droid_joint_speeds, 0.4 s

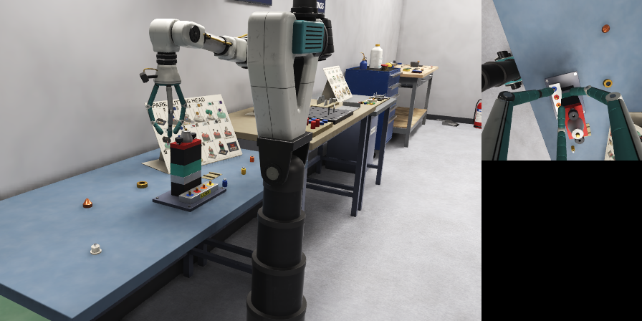R joints 79 41 -76 133 87 -101 136, 424 -85 249, 0 -1 -100, 72 -70 1, 35, tips 0 -24 200, 20 12 199, -21 12 199. Torso joints 424. Base. Camera -382 926 548, 46 -84 -29, -87 -49 3

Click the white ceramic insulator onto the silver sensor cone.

[-0.13, -0.55, -0.24, -0.29, -0.29, 0.08, 0.02, 0.80, 0.000, 0.000, 0.000, 0.000, 0.000, 0.000, 0.000, 0.000, 0.000, 0.000, 0.000, 0.000, 0.000]
